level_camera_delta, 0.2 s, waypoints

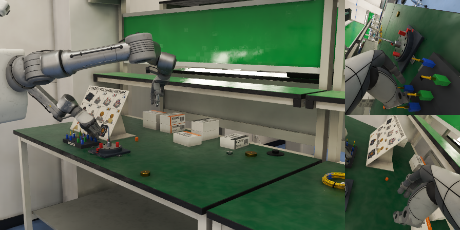R -83 273 1877, -9 100 0, -22 -2 97, 40, tips 14 23 134, 26 79 135, 7 79 135, -11 43 71. L -403 470 1983, 42 86 28, -67 9 73, 11, tips 15 -31 134, 17 -69 136, 7 -47 80, -11 -43 71. Base. Camera 515, 0 18 98, 100 0 0

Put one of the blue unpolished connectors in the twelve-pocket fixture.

R500500500500500500501t500499500i500500500m500500500r500500500 L500502500500500500499t500500500i499500499m500500500r500500499
